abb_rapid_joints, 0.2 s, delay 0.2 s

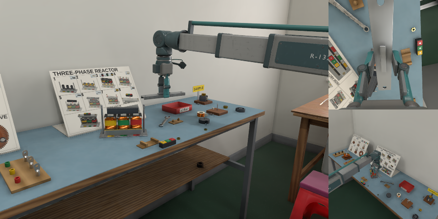R joints -5 94 148 149 -1 -94 -71, 802 60 177, 0 -1 -100, -97 25 0, 32. Torso joints 655. Base. Camera 43 772 384, 70 -66 -26, -68 -73 1
MoveAbsJ [-4.7,94.5,148.1,149.0,-0.5,-94.5,-70.9], vmax, fine, tool0;
g_MoveTo 32.4;
Set_torso [655.0];
Set_base [0.0,0.0,0.0];

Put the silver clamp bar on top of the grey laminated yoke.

MoveAbsJ [-11.2,94.9,182.0,182.9,-0.5,-95.0,-50.2], vmax, fine, tool0;
g_MoveTo 19.7;
Set_base [-0.2,0.0,0.0];
